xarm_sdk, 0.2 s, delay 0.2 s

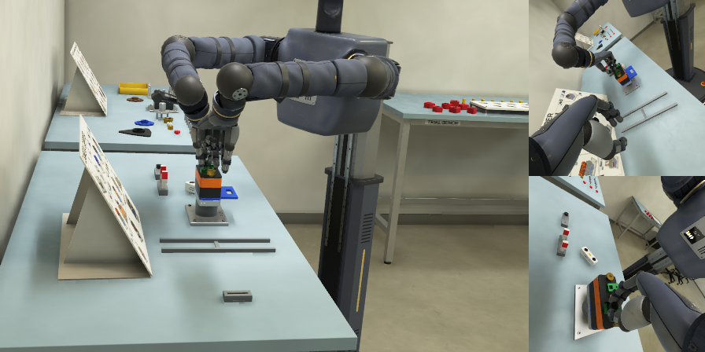R 442 7 1012, -3 4 -100, -88 -47 1, 9, tips 15 34 124, 24 57 125, 6 57 125, -10 42 56, -22 42 51. L 582 291 1088, 0 0 -100, 34 94 0, 26, tips 14 -26 124, 24 -67 125, 6 -67 125, -10 -40 66, -22 -39 60. Base. Camera 1465 1550 1490, -60 -76 -27, -79 60 8
right.set_servo_cartesian([442.1, 7.4, 1012.5, 179.7, 2.8, -61.9])
right.set_gripper_position(76)
right.move_thumb(15.3, 33.7, 124.0)
right.move_index(24.1, 57.1, 125.4)
right.move_middle(6.4, 57.3, 125.5)
right.move_ring(-10.1, 42.4, 56.1)
right.move_little(-21.8, 41.5, 51.4)
left.set_servo_cartesian([581.6, 291.1, 1087.7, -180.0, 0.2, 159.9])
left.set_gripper_position(231)
left.move_thumb(14.4, -26.2, 124.0)
left.move_index(23.7, -67.4, 125.2)
left.move_middle(6.1, -67.3, 125.0)
left.move_ring(-10.1, -40.0, 65.8)
left.move_little(-21.6, -38.7, 59.8)
base.move(0.0, 0.0, 0.0)

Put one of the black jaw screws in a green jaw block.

right.set_servo_cartesian([441.9, 5.4, 1011.9, 179.6, 2.7, -90.5])
right.set_gripper_position(0)
right.move_thumb(17.0, 45.5, 120.2)
right.move_index(22.7, 50.5, 123.3)
right.move_middle(5.7, 51.7, 123.4)
right.move_ring(-10.6, 42.0, 56.4)
right.move_little(-21.1, 40.7, 52.2)
left.set_servo_cartesian([581.6, 290.8, 1087.7, -180.0, 0.2, 159.9])
left.set_gripper_position(233)
left.move_thumb(14.3, -26.0, 123.9)
left.move_index(23.7, -67.3, 125.2)
left.move_middle(6.0, -66.8, 125.2)
left.move_ring(-10.2, -39.9, 65.8)
left.move_little(-21.4, -38.7, 59.8)
